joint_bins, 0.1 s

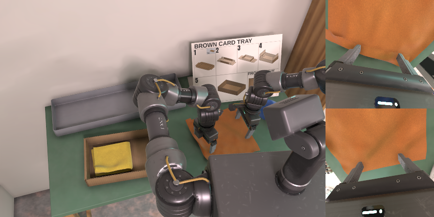R joints 91 9 -121 84 -53 6 -116, 539 -84 25, -2 10 -99, 98 20 1, 100. L joints 86 13 -113 98 -66 -7 -67, 475 99 23, 1 -2 -100, -88 -47 0, 104. Torso joints 803. Base. Camera -242 295 1203, 61 -2 -79, -6 -100 -2

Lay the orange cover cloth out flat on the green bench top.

127 128 128 127 129 127 127 232 127 127 128 126 128 128 127 241 128 128 128 128
